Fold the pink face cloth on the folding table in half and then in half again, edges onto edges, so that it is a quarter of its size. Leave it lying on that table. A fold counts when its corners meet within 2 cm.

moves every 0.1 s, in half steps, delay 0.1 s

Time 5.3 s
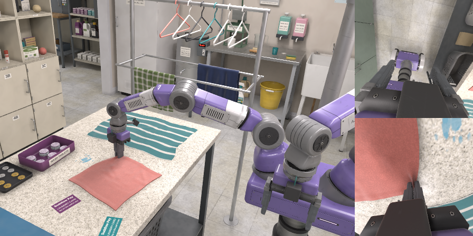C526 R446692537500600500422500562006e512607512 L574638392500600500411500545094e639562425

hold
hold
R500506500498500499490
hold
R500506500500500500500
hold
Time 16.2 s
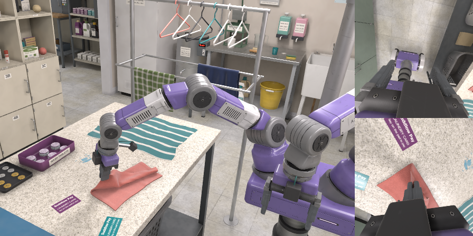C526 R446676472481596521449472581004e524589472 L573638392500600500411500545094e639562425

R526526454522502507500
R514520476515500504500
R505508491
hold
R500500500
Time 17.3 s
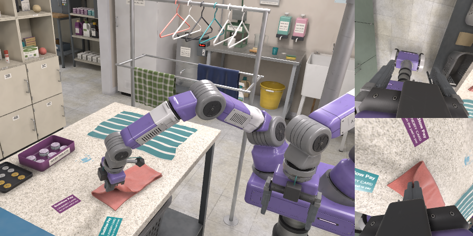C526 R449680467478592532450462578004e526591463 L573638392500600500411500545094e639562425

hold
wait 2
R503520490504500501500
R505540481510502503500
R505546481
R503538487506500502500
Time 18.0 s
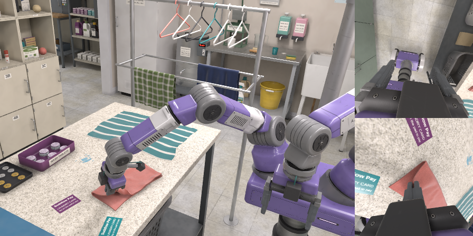C526 R450685464478591536451458577004e526595458 L573638392500600500411500545094e639562425

R501520496
R501506498
hold
hold
hold
R500500500500500500520
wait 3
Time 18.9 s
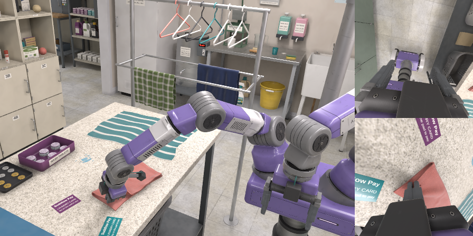C526 R450689463477590537452457576004e526597457 L573638392500600500411500545094e639562425

hold
hold
R501498498497502500505
R504486495490512503500
R506474489483524502500
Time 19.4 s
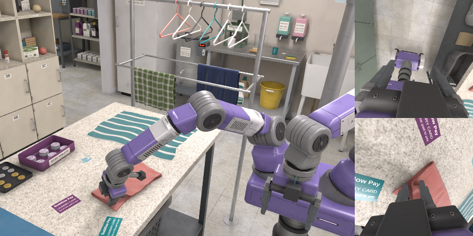C526 R451688462478591535455459579029e526596458 L573638392500600500411500545094e639562425

R506472489480530502500
R504478495480532502500
R500484500482532501500
R499486502483534499500
R498488503486534499500
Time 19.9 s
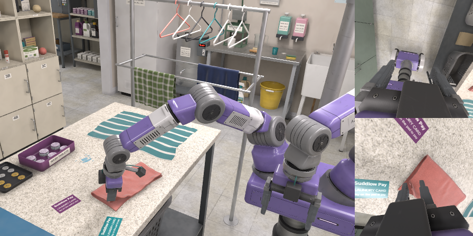C526 R451682461485596524482473595029e525593463 L573638392500600500411500545094e639562425

R496488505486534499500
R497490508486534499500
R495492509486534499500
R495494509487534500500
R495494509488536499500
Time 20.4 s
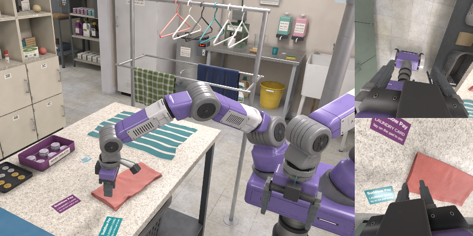C526 R450680463493599515513486598029e523593467 L573638392500600500411500545094e639562425

R495494509487536497500
R494496511487534497500
R494496513487534497500
R493496512488534499500
R493498512490536497500
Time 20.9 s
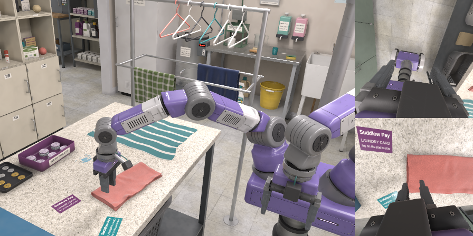C526 R449678466498600505544496590029e520595471 L573638392500600500411500545094e639562425

R493498512490532497500
R495500509493520499500
hold
hold
hold
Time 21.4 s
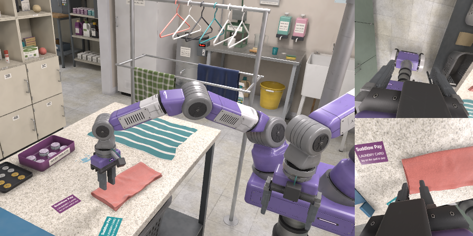C526 R448678468499600500558500582029e519596474 L573638392500600500411500545094e639562425

R502524501498500499500
R503548502498502499500
R502556501
R500548500
R500538500
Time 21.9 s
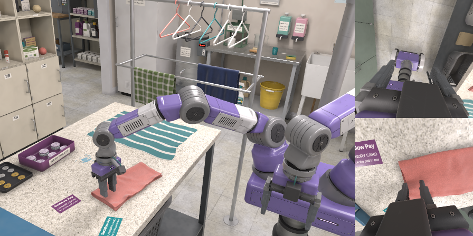C526 R448689468500600499559500581029e517601473 L573638392500600500411500545094e639562425

R502526501
R500514500
hold
hold
R500506500501502498490
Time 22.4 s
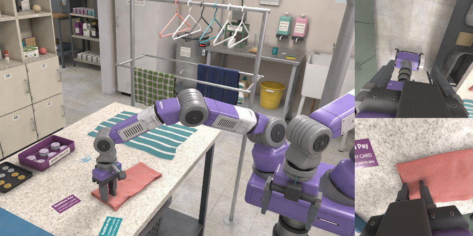C526 R448691468500600499559501581029e516602473 L574638392500600500411500545094e639562425

R500506500501502498490
R500508500500500500490
hold
R500506500500500500490
R500506500500500500490
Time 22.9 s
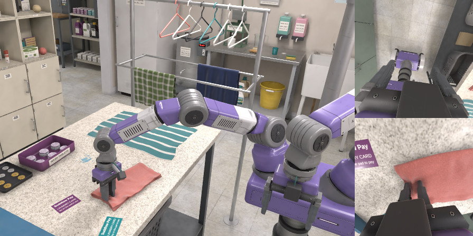C526 R448691468500600500559500581012e516602473 L574638392500600500411500545094e639562425

R500506500500500500491
R501508498500500500494
R501508498501500498495
hold
hold
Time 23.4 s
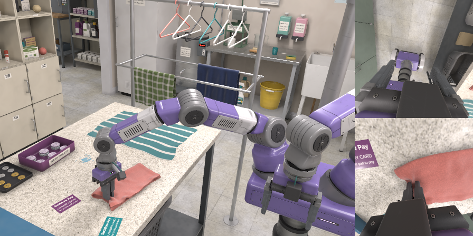C526 R448691468500600500559500581008e516602473 L574638392500600500411500545094e639562425

hold
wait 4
R506488505497500500500
R510466513495500503500
R517448526492500507500e526436518
R529440538488500509500e535422530
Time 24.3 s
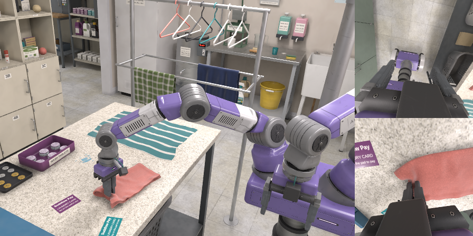C526 R450685471497600497559504581008e519594475 L573638392500600500411500545094e639562425

R538446548484500510500
R544456557482500514500
R547468563480500515500
R549480567479500514500
R549494567479500514500
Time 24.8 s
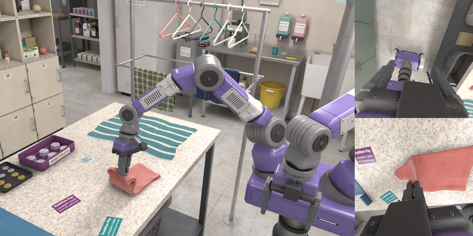C526 R462675487485597480557525578008e531574492 L573638392500600500411500545094e639562425

R548506566480500515500
R542518556482500514500
R534522547484498510500
R519516528492498507500
hold
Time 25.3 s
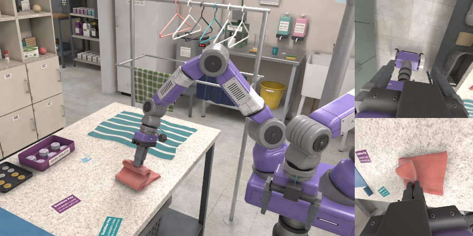C526 R471678500475591466553543573008e535570506 L573638392500600500411500545094e639562425

hold
hold
hold
R502500501
R503508505497500500500
R510526516495500503500
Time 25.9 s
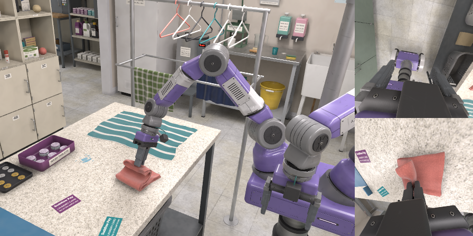C526 R472680501475590465553543573008e535571506 L573638392500600500411500545094e639562425

R514540524492500507500
R514540521493500505500
R510532513495500503500
hold
hold
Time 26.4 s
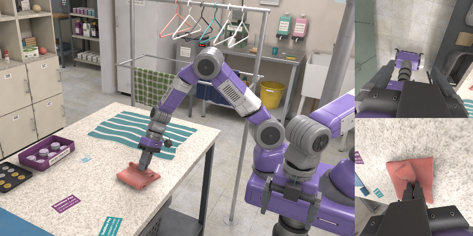C526 R475687505472588461552548571008e531575510 L573638392500600500411500545094e639562425

R500500500
hold
R500502500500500500517
hold
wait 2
R498500499500500500497
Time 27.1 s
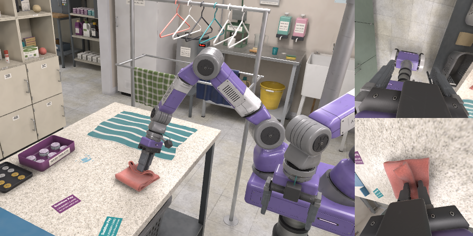C526 R475687505472588461551548571025e531575510 L573638392500600500411500545094e639562425

R498500499500500500490
R500500500500500500490
R500500500500500500490
R500500500500500500510
hold
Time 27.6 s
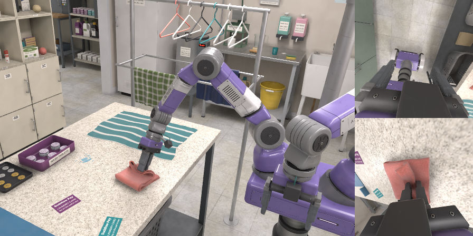C526 R474687505472588461551548571017e531575510 L573638392500600500411500545094e639562425

hold
hold
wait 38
R503498505505500497500
R514492518514500488500
R523484529522500482500
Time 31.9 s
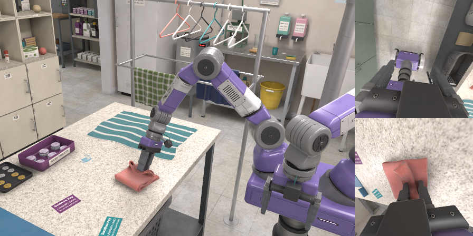C526 R476687507475590465553543573025e532574509 L573638392500600500411500545094e639562425

R524478531526500480500
R521470529528500481508
R517462524529500479500
R510450516526500480539
R505438507524500483500
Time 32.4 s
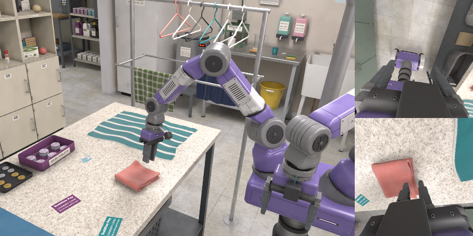C526 R481676513493599491558511580031e537568502 L573638392500600500411500545094e639562425

R500434500520500485540
R498440499514500488540
R497454498508500493540
R498476499502500497527
R498494499501500498500
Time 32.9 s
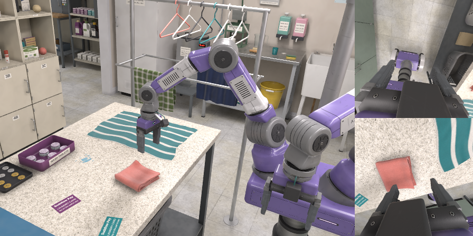C526 R480664513500600500559500581094e542565500 L573638392500600500411500545094e639562425

hold
hold
hold
hold
hold
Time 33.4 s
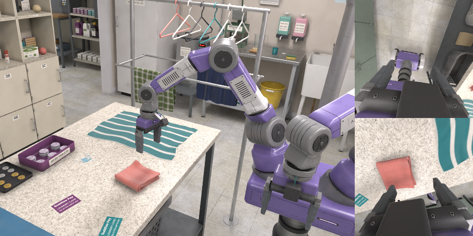C526 R480664513500600500559500581094e542565500 L573638392500600500411500545094e639562425

hold
hold
hold
hold
hold
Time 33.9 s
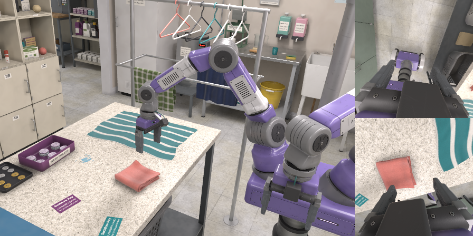C526 R480664513500600500559500581094e542565500 L573638392500600500411500545094e639562425

done
